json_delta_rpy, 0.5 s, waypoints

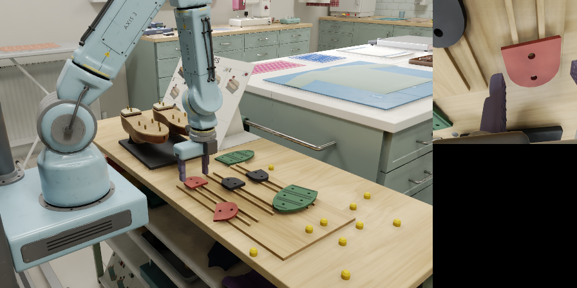R 372 -57 807, -1 0 -100, -100 -1 1, 59. Base. Camera -160 -842 1258, 55 75 -37, 80 -59 -1

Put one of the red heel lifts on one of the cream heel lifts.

{"arm": {"position": {"x": 0.5, "y": -0.8, "z": -16.9}}, "base": {"forward": 0.0, "left": 0.1, "turn_left": 0.0}}
